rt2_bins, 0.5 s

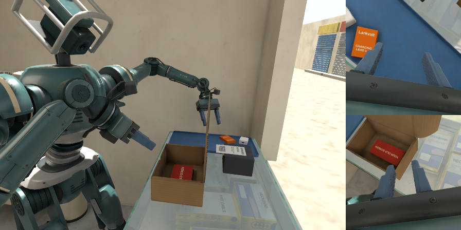R 403 -54 230, 37 65 -67, 87 -50 0, 30. L 376 532 106, 44 -37 -82, -64 -77 0, 69. Base. Camera 710 -472 466, -46 83 -30, 87 49 3

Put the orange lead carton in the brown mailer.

0 128 128 128 128 128 128 186 153 190 111 127 128 128 94 128 128 128
